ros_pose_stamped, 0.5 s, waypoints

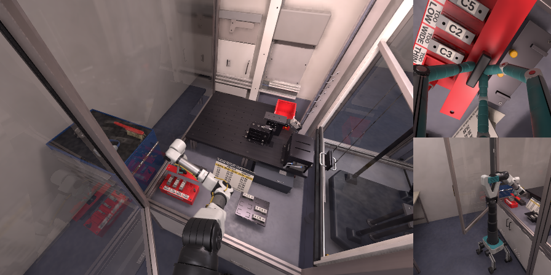R 265 -698 173, -1 -1 -100, -23 -97 1, 8, tips 0 -18 199, 5 5 197, -4 5 196. Base. Head -80 49. Camera -13 -91 1293, 11 -64 -76, -99 -17 0
pose: {position: {x: 0.2654, y: -0.6978, z: 0.1734}, orientation: {x: 0.993, y: -0.116, z: -0.002, w: 0.006}}
gripper: {position: 0.0078}
thumb: {thumb_x: 0.0000, thumb_y: -0.0180, thumb_z: 0.1985}
index: {index_x: 0.0050, index_y: 0.0046, index_z: 0.1965}
middle: {middle_x: -0.0039, middle_y: 0.0048, middle_z: 0.1965}
base: {forward: 0.0000, left: 0.0000, turn_left: 0.000}
head: {pan: -1.399, tilt: 0.852}

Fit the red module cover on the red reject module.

pose: {position: {x: 0.2803, y: -0.6296, z: 0.1592}, orientation: {x: 0.993, y: -0.116, z: -0.003, w: 0.000}}
gripper: {position: 0.0247}
thumb: {thumb_x: 0.0000, thumb_y: 0.0140, thumb_z: 0.1855}
index: {index_x: -0.0060, index_y: -0.0195, index_z: 0.1875}
middle: {middle_x: 0.0060, middle_y: -0.0204, middle_z: 0.1864}
head: {pan: -1.397, tilt: 0.852}
